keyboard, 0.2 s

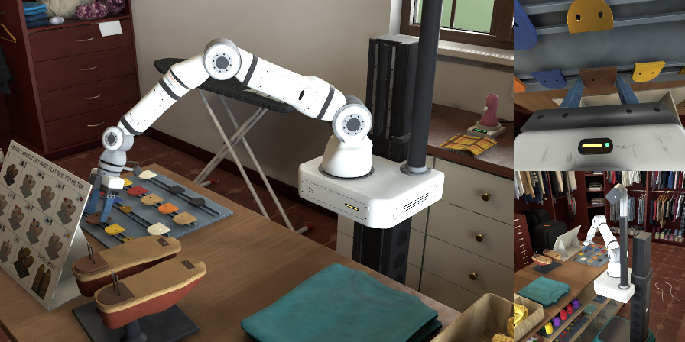R -470 767 1447, -31 91 -29, 68 0 -74, 59. Base. Camera 806, -1 41 91, 100 2 0

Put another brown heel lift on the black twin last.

> d12 r32 s13 q1 j1 x10
